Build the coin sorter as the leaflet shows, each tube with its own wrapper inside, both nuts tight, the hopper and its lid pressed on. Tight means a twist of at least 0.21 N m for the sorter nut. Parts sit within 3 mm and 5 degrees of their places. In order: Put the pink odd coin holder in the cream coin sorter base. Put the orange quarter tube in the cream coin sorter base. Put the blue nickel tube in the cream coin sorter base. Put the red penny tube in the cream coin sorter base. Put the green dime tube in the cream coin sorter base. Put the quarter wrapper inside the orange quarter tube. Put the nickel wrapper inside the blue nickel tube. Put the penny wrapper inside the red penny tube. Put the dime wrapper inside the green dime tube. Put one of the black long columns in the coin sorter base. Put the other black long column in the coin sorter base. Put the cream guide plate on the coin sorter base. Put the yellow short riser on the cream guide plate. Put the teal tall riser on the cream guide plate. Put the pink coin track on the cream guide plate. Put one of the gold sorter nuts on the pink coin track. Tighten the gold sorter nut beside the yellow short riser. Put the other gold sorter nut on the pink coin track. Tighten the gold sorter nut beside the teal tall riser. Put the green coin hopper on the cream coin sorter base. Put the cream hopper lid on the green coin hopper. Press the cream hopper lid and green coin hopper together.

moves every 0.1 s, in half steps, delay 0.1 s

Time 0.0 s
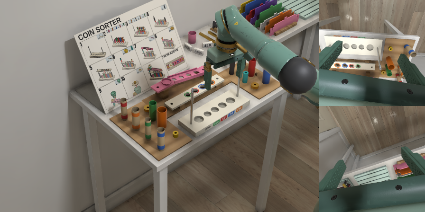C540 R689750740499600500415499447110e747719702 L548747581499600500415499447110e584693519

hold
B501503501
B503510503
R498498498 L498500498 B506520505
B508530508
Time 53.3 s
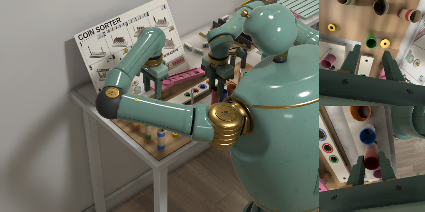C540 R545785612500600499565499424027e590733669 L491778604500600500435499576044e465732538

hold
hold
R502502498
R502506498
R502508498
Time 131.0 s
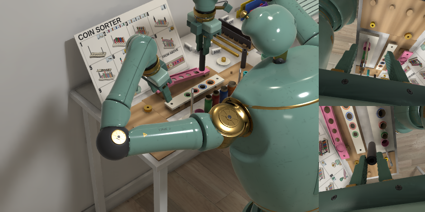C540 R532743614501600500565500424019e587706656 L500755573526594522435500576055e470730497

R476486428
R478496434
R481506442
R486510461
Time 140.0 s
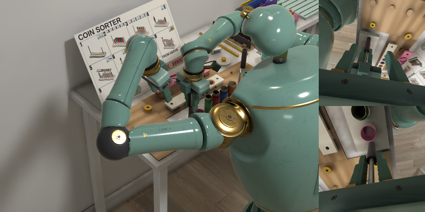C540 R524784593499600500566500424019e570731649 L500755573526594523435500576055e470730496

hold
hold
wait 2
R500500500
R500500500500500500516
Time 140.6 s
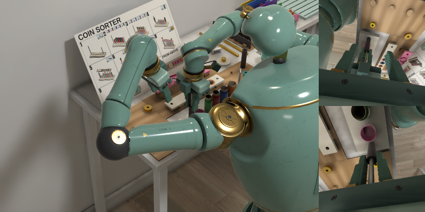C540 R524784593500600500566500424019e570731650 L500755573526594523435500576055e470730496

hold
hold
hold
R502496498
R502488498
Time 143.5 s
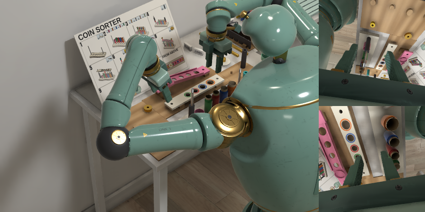C540 R544770631500600499565499424035e602723674 L500755573526594523435500576055e470730496

R530500565
R533500565
R537502562
R541506558
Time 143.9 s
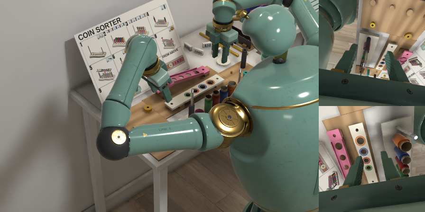C540 R551770645500600499566499425035e615723679 L500755573526594523435500576055e470730496

R543508558
R545508557
R545508557
R543508558
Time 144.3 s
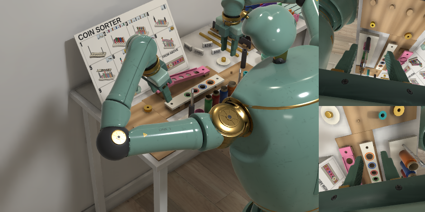C540 R560772658499600499566500425035e629725681 L500755573526594523435500576055e470730496

R543508560
R545508559
R545510557
R543512556
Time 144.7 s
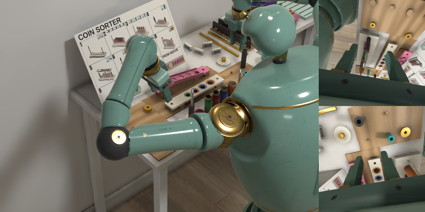C540 R570774671500600499566499425035e641727681 L500755573526594523435500576055e470730496

R535522546
R528534533
R516548518
R507556507
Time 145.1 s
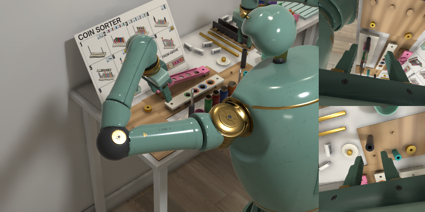C540 R578779681500600499566499425035e650730680 L500755573526594523435500576055e470730496

R502546502
R500528500
R500512498
hold
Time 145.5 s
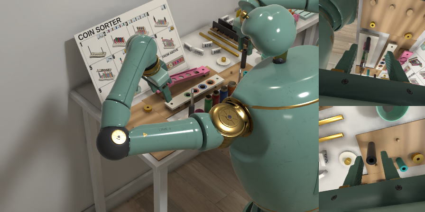C540 R578789683500600499566499425035e651735681 L500755573526594523435500576055e470730496

hold
R500498500500500500497
hold
R502498500500500500497
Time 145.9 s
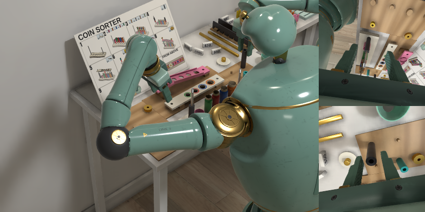C540 R578789682500600499566499425032e651735681 L500755573526594523435500576055e470730496

hold
R500500498500500500497
R500500498
R500498500500500500497
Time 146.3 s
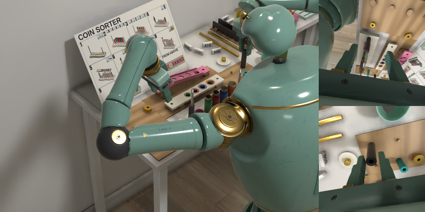C540 R578789682500600499566499425026e651735681 L500755573526594523435500576055e470730496

R502498500
R502500500500500500497
hold
R500498500500500500497
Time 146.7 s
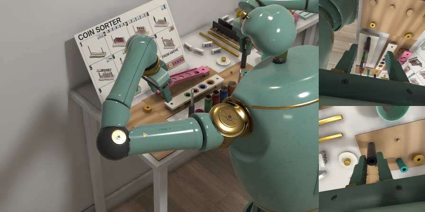C540 R578789682500600499566499425020e651735681 L500755573526594523435500576055e470730496

R500498498
R500498498502500500497
hold
hold
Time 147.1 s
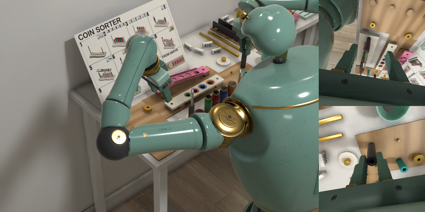C540 R578789682500600499566500425019e651735681 L500755573526594523435500576055e470730496

R502488500
R500476500
R500456500
R500438500
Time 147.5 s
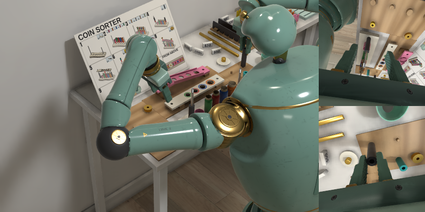C540 R578787682500600500566500425019e651734681 L500755573526594523435500576055e470730496

R500430496
R499432488
R495440472
R491448459e488468497
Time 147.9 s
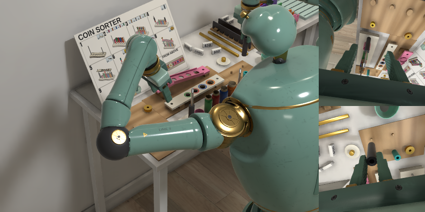C540 R578773682500600500566500424019e650727680 L500755573526594523435500576055e470730496

R490458445498502498500
R489462437
R487464435498500500500
R486464433
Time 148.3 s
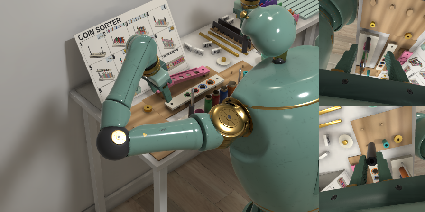C540 R576764672501600499565499424019e646722679 L500755573526594522435500576055e470730497

R488464433
R488464433
R489464435
R488466433498500498500
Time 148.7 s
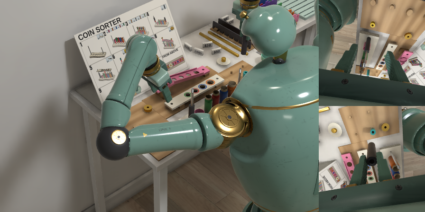C540 R573755656500600499565499424019e639717679 L500755573526594522435500576055e470730497

R486470433
R484476433498500500500
R485492435
R487508441
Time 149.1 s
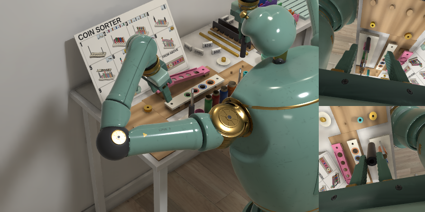C540 R570749643501600499565498424019e629712677 L500755573526594522435500576055e470730497

R489514457
R493512473
R498506486
hold
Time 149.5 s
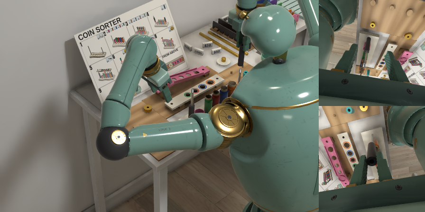C540 R567751632501600498565498424019e621713676 L500755573526594522435500576055e470730497

hold
hold
R500500500
R502502500
R502504500
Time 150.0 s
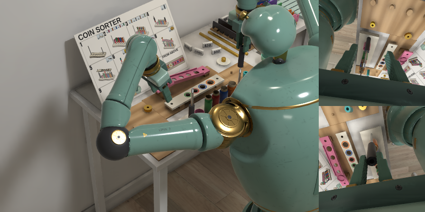C540 R567751631501600498565498424019e621713677 L500755573526594523435500576055e470730497

R502506500
R502506498
R502506498
R502506498
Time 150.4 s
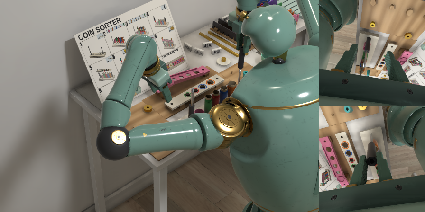C540 R567752631501600498565498424019e621714677 L500755573526594523435500576055e470730497

R502506500
R500506500
R500508500
R500510498
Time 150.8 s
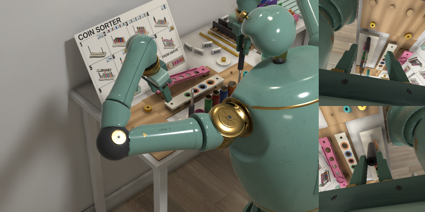C540 R567754631501600498565498424019e621715677 L500755573526594523435500576055e470730497

R502510498
R502510500
R500510500
R500510500
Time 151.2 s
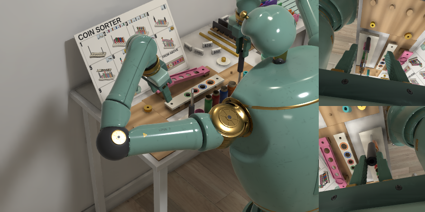C540 R567756631501600498565498424019e621716678 L500755573526594523435500576055e470730497

R502510500
R502510500
R500510498
R500510498
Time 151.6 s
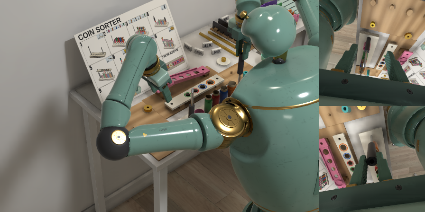C540 R567759631501600498565498424019e621718678 L500755573526594523435500576055e470730497

R502510500
R502510500
R502510498
R500510498
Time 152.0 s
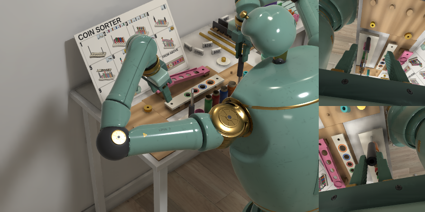C540 R567761631501600498565498424019e620719679 L500755573526594523435500576055e470730497

R500510500
R502510500
R502510500
R500510500
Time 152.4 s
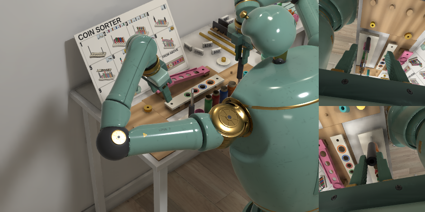C540 R567764631501600498565498424019e620721679 L500755573526594523435500576055e470730497

R500510500
R502510498
R502510498
R500510500
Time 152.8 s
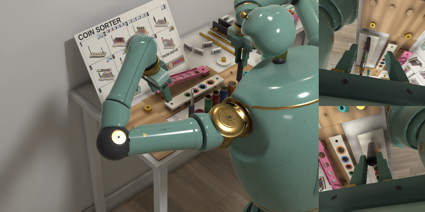C540 R567766631501600498565498424019e620722680 L500755573526594523435500576055e470730497

R500510500
R502510500
R502510500e504498500
R500510500
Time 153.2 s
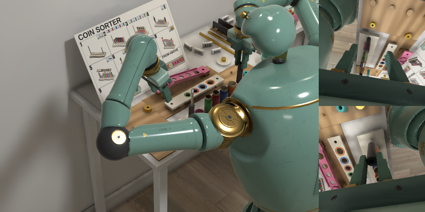C540 R567769631501600498565498424019e620724680 L500755573526594523435500576055e470730497

R500510498
R502510500
R502510500
R502510498
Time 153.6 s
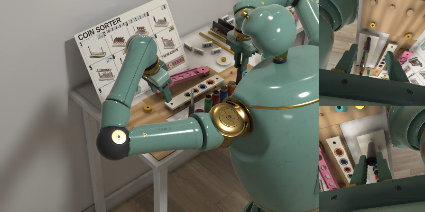C540 R567771631501600498565498424019e620724680 L500755573526594522435500576055e470730496

R500510498
R500510500
R500510500
R502510500
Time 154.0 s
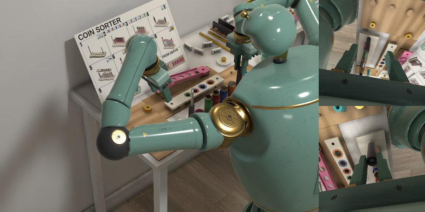C540 R567774631501600498565498424019e620726680 L500755573526594523435500576055e470730496

R502510498
R502510498
R500510498
R500510500
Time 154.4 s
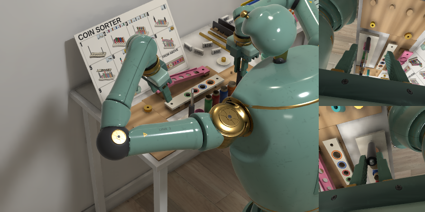C540 R567776631501600498565498424019e620727681 L500755573526594523435500576055e470730496

R502510500
R502510500
R500510498
R500510498
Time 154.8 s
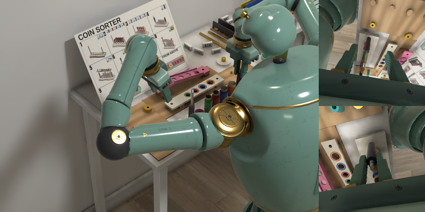C540 R567778631501600498565498424019e620729681 L500755573526594523435500576055e470730496

R500510500
R502510500
R502510500
R502510500
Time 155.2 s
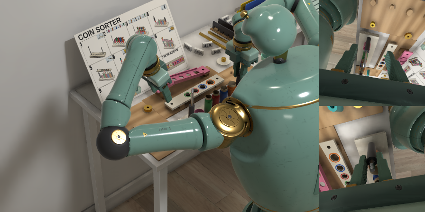C540 R567781631501600498565498424019e620730681 L500755573526594523435500576055e470730496

R502510498
R500508498
R500506500
R502506500
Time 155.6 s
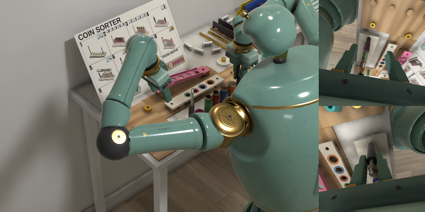C540 R567783631501600498565498424019e620732681 L500755573526594523435500576055e470730496

R502506500
R500506500
hold
hold
